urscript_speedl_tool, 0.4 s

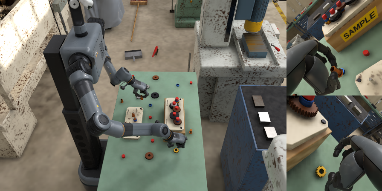R 132 1290 888, 0 100 0, 99 0 17, 24, tips 17 19 107, 26 74 109, 6 44 74, -13 40 67. L -72 1249 1262, 6 100 0, -99 6 8, 3, tips 17 -31 108, 25 -56 109, 6 -45 64, -13 -42 57. Base. Camera 1358, -4 70 71, 100 5 0

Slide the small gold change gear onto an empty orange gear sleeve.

speedl(in_tool([-0.001, -0.002, 0.018, 0.00, 0.00, 0.00]), a=5) # right
rq_move(192) # right
set_thumb([0.000, 0.000, 0.000]) # right
set_index([0.000, 0.000, 0.000]) # right
set_middle([0.000, 0.000, 0.000]) # right
set_ring([0.000, 0.000, 0.000]) # right
speedl(in_tool([0.108, 0.078, 0.050, 0.04, 0.01, 0.01]), a=5) # left
rq_move(255) # left
set_thumb([0.000, 0.000, 0.000]) # left
set_index([0.000, 0.000, 0.000]) # left
set_middle([0.000, 0.000, 0.000]) # left
set_ring([0.000, 0.000, 0.000]) # left
set_base([0.000, 0.000, 0.000])
